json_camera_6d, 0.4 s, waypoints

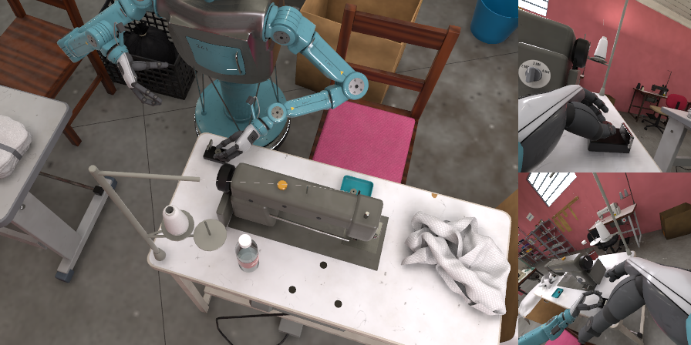R -296 -271 1443, 93 19 32, -13 97 -21, 96, tips 15 -12 123, 21 106 124, 4 106 125. L -132 -78 1592, -89 26 38, 6 -74 67, 23, tips 15 -36 125, 21 -81 126, 4 -66 126. Camera 2204, -3 -43 -90
{"right": {"position": [-0.296, -0.271, 1.443], "rotation": [0.350, -0.156, -0.924, -0.128, 0.969, -0.212], "gripper": 0.096, "thumb": [0.015, -0.012, 0.123], "index": [0.021, 0.106, 0.124], "middle": [0.004, 0.106, 0.125]}, "left": {"position": [-0.132, -0.078, 1.592], "rotation": [-0.456, -0.617, -0.641, 0.063, -0.741, 0.668], "gripper": 0.023, "thumb": [0.015, -0.036, 0.125], "index": [0.021, -0.081, 0.126], "middle": [0.004, -0.066, 0.126]}}

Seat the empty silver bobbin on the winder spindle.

{"right": {"position": [-0.296, -0.271, 1.443], "rotation": [0.350, -0.156, -0.924, -0.128, 0.969, -0.212], "gripper": 0.096, "thumb": [0.015, -0.012, 0.123], "index": [0.021, 0.106, 0.124], "middle": [0.004, 0.106, 0.125]}, "left": {"position": [-0.132, -0.077, 1.594], "rotation": [-0.456, -0.617, -0.641, 0.064, -0.742, 0.668], "gripper": 0.008, "thumb": [0.014, -0.039, 0.125], "index": [0.021, -0.082, 0.126], "middle": [0.005, -0.063, 0.125]}}
